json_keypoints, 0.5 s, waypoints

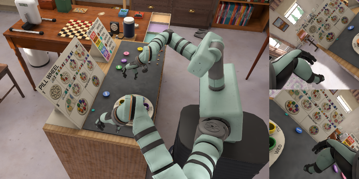R 537 -141 82, 1 1 -100, 100 -7 1, 47, tips 12 10 105, 18 69 105, 3 69 105. L 510 300 209, 0 -1 -100, -100 7 0, 45, tips 13 -11 105, 18 -69 106, 3 -68 105. Camera 325 713 881, 15 -68 -72, -98 -22 1
{"right": {"points": [535.9, -141.5, 202.3, 503.9, -138.4, 82.0, 570.4, -142.8, 82.6], "thumb": [12.3, 9.7, 104.6], "index": [18.1, 68.7, 105.3], "middle": [3.0, 69.2, 105.1]}, "left": {"points": [510.2, 300.2, 329.4, 477.1, 301.9, 209.5, 542.2, 297.2, 209.3], "thumb": [12.6, -10.6, 104.7], "index": [18.2, -68.5, 105.6], "middle": [3.2, -68.3, 105.2]}}

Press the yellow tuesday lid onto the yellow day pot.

{"right": {"points": [546.1, -339.7, 201.4, 514.6, -331.0, 81.3, 578.8, -348.1, 81.6], "thumb": [12.4, 9.2, 104.5], "index": [18.0, 68.5, 105.4], "middle": [3.0, 69.3, 105.1]}, "left": {"points": [510.6, 299.5, 329.4, 477.3, 301.4, 209.5, 542.8, 296.8, 209.2], "thumb": [12.7, -9.9, 104.7], "index": [18.2, -68.7, 105.6], "middle": [3.2, -68.7, 106.0]}}
